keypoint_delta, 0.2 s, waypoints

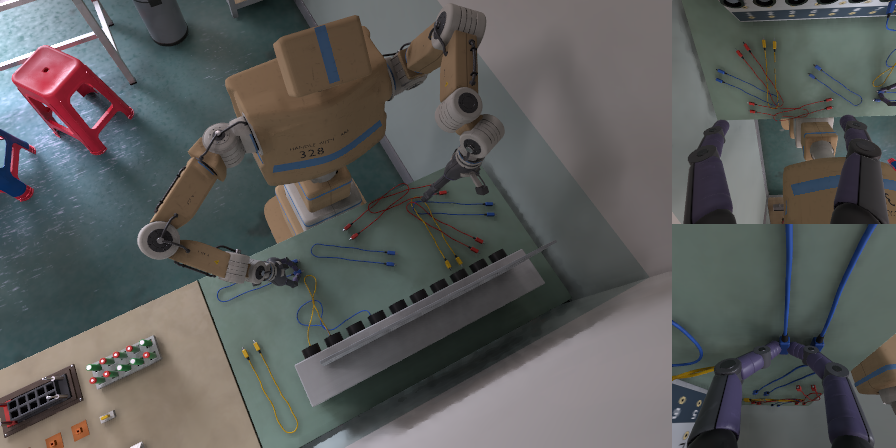R -121 1328 317, 46 87 18, -36 0 93, 6, tips 0 -11 145, 0 11 146. L 300 947 452, 0 100 0, -89 0 -45, 126, tips 0 75 146, 0 -74 147. Base. Camera 2144, 1 94 35, 100 -1 0

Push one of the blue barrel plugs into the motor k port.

R500488500498500504502500494t500512495i500482491 L500500500500499500500500500 B500500500
